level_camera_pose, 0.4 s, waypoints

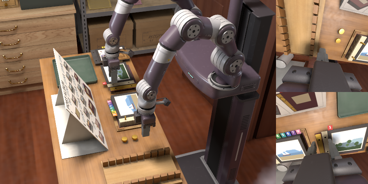R -101 1188 1576, 1 100 -1, -27 1 96, 41. L 49 1162 1175, 0 100 1, -26 -1 96, 0. Base. Camera 2129, 1 63 78, 100 -2 0
R475797644501600499473501596041 L512791544500600501474499596000 B500500500

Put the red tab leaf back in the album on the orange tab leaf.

R470800655500600500474500596039 L512790544500600501474500596003
